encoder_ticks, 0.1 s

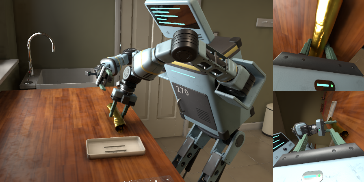R joints 104 84 -89 114 3 46 -38, 455 -254 148, 26 97 -1, 38 -11 -92, 75. L joints 149 -4 -124 98 -81 49 -10, 491 -70 31, 33 -10 -94, -90 26 -35, 45. Torso joints 395. Camera 1014 936 495, -51 -81 -29, -85 52 4
3230,3009,1037,3345,2088,2570,1614,75,3748,2008,641,3160,1127,2606,1930,45,395

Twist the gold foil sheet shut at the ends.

3229,3006,1036,3343,2093,2571,1694,75,3754,2011,649,3160,1135,2613,1924,40,395
